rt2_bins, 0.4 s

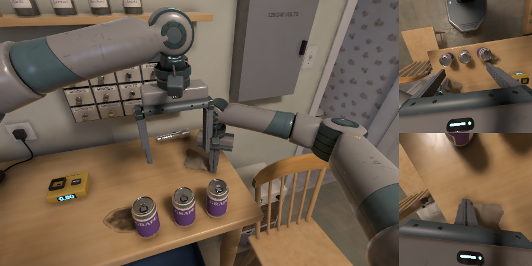R 677 -256 899, 0 0 -100, 51 86 0, 2. L 514 -94 1155, 0 0 -100, 0 100 0, 128. Camera 141 -29 1458, 79 -25 -56, -30 -95 0

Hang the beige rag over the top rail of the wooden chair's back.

0 133 127 178 124 118 150 255 128 128 128 128 128 128 0
